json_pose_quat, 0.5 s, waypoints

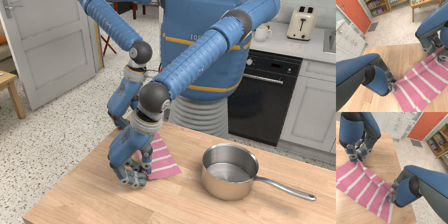R 669 -37 37, -27 21 -94, 73 -60 -34, 0, tips 27 65 198, 38 86 201, 7 81 199, -22 82 194. L 857 97 41, -24 24 -94, -52 79 34, 0, tips 25 -62 198, 36 -84 201, 7 -81 198, -22 -82 194. Camera 1427 462 737, -74 -36 -57, -43 90 1
{"right": {"position": [0.669, -0.037, 0.037], "rotation": [0.153, -0.890, -0.423, 0.078], "gripper": 0.000, "thumb": [0.027, 0.065, 0.198], "index": [0.038, 0.086, 0.201], "middle": [0.007, 0.081, 0.199], "ring": [-0.022, 0.082, 0.194]}, "left": {"position": [0.857, 0.097, 0.041], "rotation": [0.080, 0.289, -0.941, -0.154], "gripper": 0.000, "thumb": [0.025, -0.062, 0.198], "index": [0.036, -0.084, 0.201], "middle": [0.007, -0.081, 0.198], "ring": [-0.022, -0.082, 0.194]}}

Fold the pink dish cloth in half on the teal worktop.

{"right": {"position": [0.668, -0.037, 0.037], "gripper": 0.027, "thumb": [0.026, 0.048, 0.198], "index": [0.037, 0.101, 0.200], "middle": [0.007, 0.101, 0.200], "ring": [-0.022, 0.100, 0.194]}, "left": {"gripper": 0.026, "thumb": [0.027, -0.048, 0.198], "index": [0.037, -0.101, 0.200], "middle": [0.007, -0.101, 0.200], "ring": [-0.022, -0.101, 0.193]}}
